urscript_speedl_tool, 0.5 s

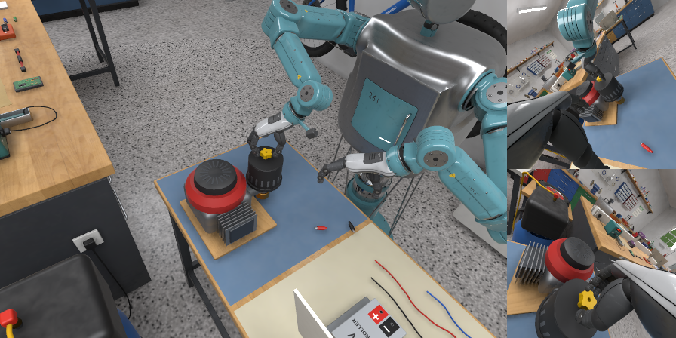R 63 638 675, -1 100 1, -99 -1 10, 36, tips 16 21 124, 22 72 125, 4 73 125. L 258 593 514, -10 99 3, 94 11 -32, 96, tips 15 21 118, 21 -115 119, 4 -116 120. Base. Camera 846, 3 72 69, 100 -4 0

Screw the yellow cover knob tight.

speedl(in_tool([-0.001, -0.003, -0.001, 0.01, 0.01, -2.03]), a=5) # right
rq_move(141) # right
set_thumb([0.000, 0.000, 0.000]) # right
set_index([-0.002, 0.000, 0.000]) # right
set_middle([0.000, 0.000, 0.000]) # right
speedl(in_tool([0.000, 0.000, 0.000, 0.00, 0.00, 0.00]), a=5) # left
rq_move(0) # left
set_thumb([0.000, 0.000, 0.000]) # left
set_index([0.000, 0.000, 0.000]) # left
set_middle([0.000, 0.000, 0.000]) # left
set_base([0.000, 0.000, 0.000])
